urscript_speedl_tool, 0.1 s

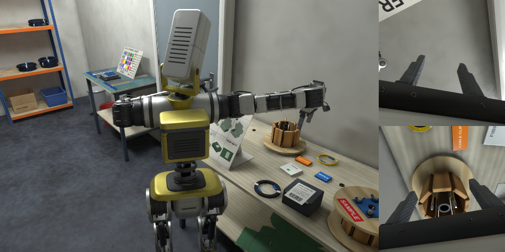R 587 641 1252, -9 99 9, -71 0 -70, 98. L 111 450 1364, 79 0 61, -50 -57 65, 62. Base. Camera 1620, -1 46 89, 100 2 0

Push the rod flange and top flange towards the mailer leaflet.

speedl(in_tool([0.089, -0.060, 0.096, -0.04, -0.17, -0.14]), a=5) # right
rq_move(27) # right
speedl(in_tool([0.000, 0.000, 0.000, 0.00, 0.00, 0.00]), a=5) # left
rq_move(110) # left
set_base([0.000, 0.000, 0.00])
